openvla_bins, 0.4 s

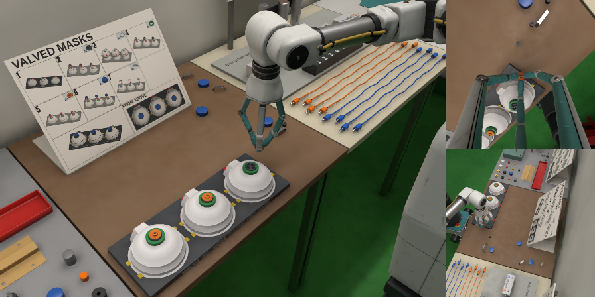R 90 -11 986, -1 74 67, 78 42 -46, 10, tips 0 -10 199, 11 6 199, -10 7 199. Base. Camera 719, 0 -74 -67

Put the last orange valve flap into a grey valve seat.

121 132 104 128 168 166 0 128 128 128 128 128 128 128 128 128 128 128 128
